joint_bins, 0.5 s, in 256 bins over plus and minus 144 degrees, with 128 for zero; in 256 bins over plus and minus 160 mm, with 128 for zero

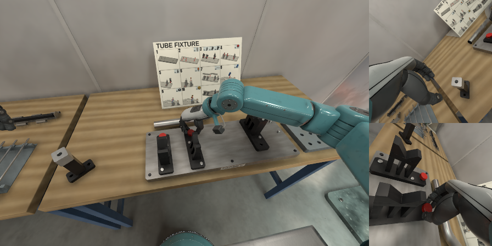R joints 73 43 -73 112 65 -60 12, 481 -95 911, 0 -1 -100, 58 81 -1, 20, tips 13 29 124, 22 65 125, 4 65 125. L joints 143 93 -108 131 88 -79 30, 396 360 1098, 0 0 -100, -98 17 0, 47, tips 15 -16 125, 24 -77 126, 6 -78 125. Torso joints 284. Base. Camera 154 -13 1337, 66 -11 -75, -17 -99 0

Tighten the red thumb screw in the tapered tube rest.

126 127 130 131 119 123 141 62 127 118 130 129 136 130 128 132 129 128 128 128 128 128 128 128 126 128 128 128 128 128 128 128 128 128 129 128 128 128
